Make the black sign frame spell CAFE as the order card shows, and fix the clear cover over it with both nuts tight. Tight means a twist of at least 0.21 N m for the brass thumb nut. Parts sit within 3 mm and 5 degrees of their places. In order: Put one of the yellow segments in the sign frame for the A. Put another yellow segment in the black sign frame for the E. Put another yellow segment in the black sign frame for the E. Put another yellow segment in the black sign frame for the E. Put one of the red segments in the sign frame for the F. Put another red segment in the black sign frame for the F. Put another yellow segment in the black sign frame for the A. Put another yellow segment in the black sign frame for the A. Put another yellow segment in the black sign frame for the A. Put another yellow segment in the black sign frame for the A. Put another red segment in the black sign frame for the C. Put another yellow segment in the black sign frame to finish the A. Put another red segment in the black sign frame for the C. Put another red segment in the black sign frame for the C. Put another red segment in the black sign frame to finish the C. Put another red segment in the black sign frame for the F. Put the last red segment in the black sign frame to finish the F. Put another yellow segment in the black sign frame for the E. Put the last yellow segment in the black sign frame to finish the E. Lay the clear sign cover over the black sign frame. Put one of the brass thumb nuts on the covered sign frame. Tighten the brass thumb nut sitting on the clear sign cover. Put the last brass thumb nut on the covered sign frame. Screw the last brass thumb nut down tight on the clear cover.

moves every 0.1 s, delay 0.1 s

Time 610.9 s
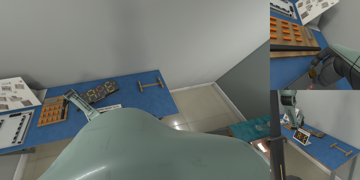C559 R352701345499600500414499552003t507541649i533572651m508554583r487551575e451647284

Rt512506497i493494497
Rt511507498i494493498
Rt509508498
Rt504499500i497500500
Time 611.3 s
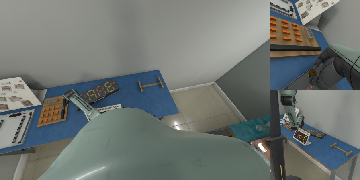C559 R352701345499600500414499552010t518536649i522576650m508554583r487551575e451647283

Rt503497500i499503500
Rt501495500i499504500
Rt497497499i503503499
Rt489500500i510500500
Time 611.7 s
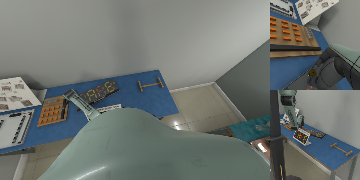C559 R352701345499600500414499552016t521532649i520580650m508554583r487551575e451647284

Rt483506500i515495500
Rt484509500i515492500
Rt492509499i508491499
Rt501509500i500491499
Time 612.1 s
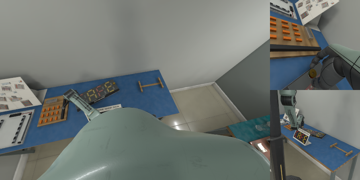C559 R352701345499600500414499552009t504536649i536576650m508554583r487551575e451647283

Rt507509499i495491498
Rt507509499i494492498
Rt507505500i495494499
Rt508504500i495495498
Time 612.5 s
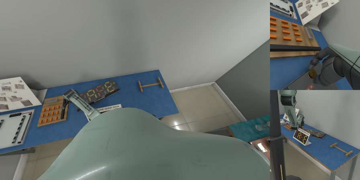C559 R352701345499600500414499552000t504543648i536569650m508554583r487551575e451647283

Rt510503499i495496497
Rt511503498i494496497
Rt512504498i493495497
Rt512505498i492494498
